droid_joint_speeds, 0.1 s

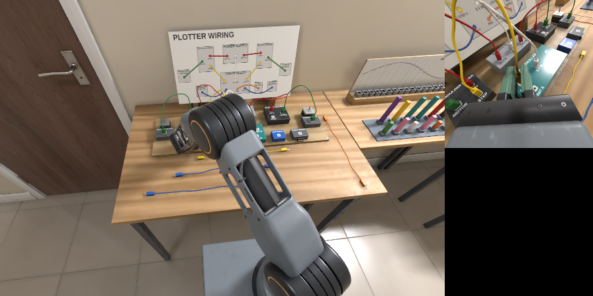R joints -29 50 95 -90 71 -42, 600 98 102, 62 -73 -27, -74 -66 9, 11. Torso joints 471. Base. Head -7 52. Camera 15 158 692, 62 -7 -78, -11 -99 0

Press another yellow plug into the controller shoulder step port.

[0.05, 0.18, 0.00, -0.37, 0.08, 0.49, 1.00, 0.000, 0.000, 0.000, 0.00, 0.00, 0.00]
